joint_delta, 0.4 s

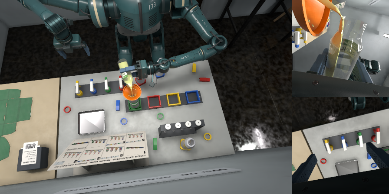R joints 13 112 11 127 -58 96 -142, 287 -346 286, 0 0 -100, 0 100 0, 110. L joints 77 31 -88 110 -6 7 -6, 412 -124 261, 7 -100 0, -1 0 100, 49. Torso joints 338. Base. Camera 826 -50 1021, -34 3 -94, 13 99 -1

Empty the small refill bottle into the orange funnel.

L504502499502505500506491 B500500500
